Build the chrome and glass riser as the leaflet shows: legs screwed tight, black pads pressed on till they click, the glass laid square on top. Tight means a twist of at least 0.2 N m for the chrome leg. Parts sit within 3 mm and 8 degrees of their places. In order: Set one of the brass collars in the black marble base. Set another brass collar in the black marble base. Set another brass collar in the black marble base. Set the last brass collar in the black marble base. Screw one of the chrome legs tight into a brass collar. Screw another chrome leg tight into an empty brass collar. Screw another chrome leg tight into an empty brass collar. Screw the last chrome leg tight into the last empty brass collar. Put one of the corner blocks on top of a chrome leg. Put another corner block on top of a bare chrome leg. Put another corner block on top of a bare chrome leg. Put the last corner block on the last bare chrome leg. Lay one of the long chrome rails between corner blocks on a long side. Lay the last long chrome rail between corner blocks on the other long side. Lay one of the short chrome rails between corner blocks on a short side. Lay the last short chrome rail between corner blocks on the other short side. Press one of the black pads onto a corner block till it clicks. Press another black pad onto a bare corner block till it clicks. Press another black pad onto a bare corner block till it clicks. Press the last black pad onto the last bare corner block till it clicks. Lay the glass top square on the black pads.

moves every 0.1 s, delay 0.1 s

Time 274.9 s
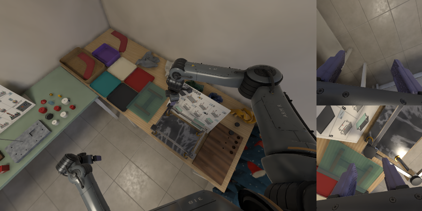C568 R524678333501600499514499401051e587585306 L397709239500600501405500469094e461651176 E483568

hold
hold
B500500499
B504497492
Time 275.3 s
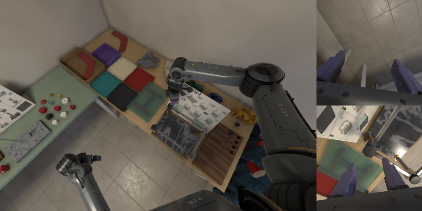C568 R524678333501600499514499401051e587584306 L397709239500600501405500469094e461651176 E483568

B510493478
B516487462
B522482448
B526479439
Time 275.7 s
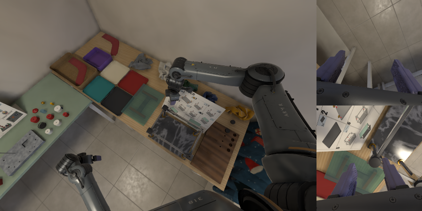C568 R524678333501600499514499401051e584584306 L396709239500600501405500469094e461651174 E483568

B528477433
B529476431
B528477432
B526479438
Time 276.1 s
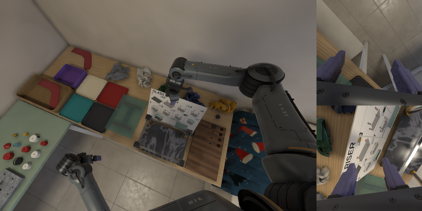C568 R524678333501600499514499401051e583584306 L397709239500600501405500469094e461651173 E483568

B522482448
B516487461
B510492476
hold
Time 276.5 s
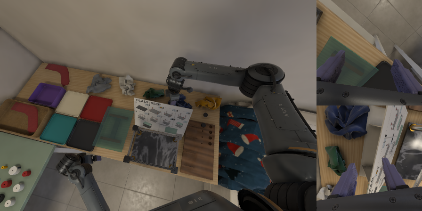C568 R524678333501600499514499401051e585584306 L397709240500600501405500469094e460651175 E483568

hold
hold
hold
hold
